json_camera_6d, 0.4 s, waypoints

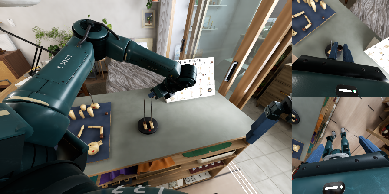R 268 100 206, 0 78 62, 85 32 -41, 110. L 33 -14 545, -48 26 84, 71 -44 54, 18. Base. Head 31 38. Camera 570, 0 -78 -62
{"right": {"position": [0.268, 0.100, 0.206], "rotation": [0.519, -0.532, 0.669, 0.855, 0.324, -0.405], "gripper": 0.110}, "left": {"position": [0.033, -0.014, 0.545], "rotation": [-0.513, -0.858, -0.026, 0.713, -0.443, 0.543], "gripper": 0.018}, "base": [0.000, 0.000, 0.000], "head": [0.545, 0.671]}

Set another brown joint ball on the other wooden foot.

{"right": {"position": [0.268, 0.100, 0.206], "rotation": [0.519, -0.532, 0.669, 0.855, 0.324, -0.405], "gripper": 0.110}, "left": {"position": [0.032, -0.008, 0.552], "rotation": [-0.512, -0.858, -0.026, 0.714, -0.442, 0.543], "gripper": 0.012}, "base": [0.000, 0.000, 0.000], "head": [0.544, 0.671]}
